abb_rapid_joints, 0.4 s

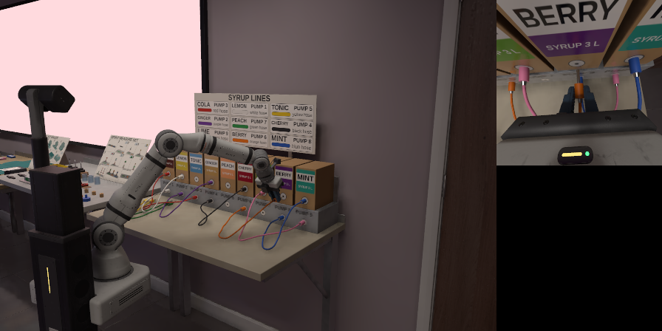R joints 46 31 78 25 46 -48, 592 -456 140, 53 -11 -84, -20 -98 0, 17. Torso joints 340. Base. Camera -1031 -1123 639, 88 43 -20, 44 -90 0
MoveAbsJ [46.2,30.9,78.2,25.1,46.3,-48.2], vmax, fine, tool0;
g_MoveTo 16.5;
Set_torso [339.7];
Set_base [0.0,0.0,0.0];

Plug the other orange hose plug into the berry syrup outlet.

MoveAbsJ [45.9,31.3,77.6,24.8,45.9,-47.8], vmax, fine, tool0;
g_MoveTo 0.0;
Set_base [0.1,0.0,0.0];
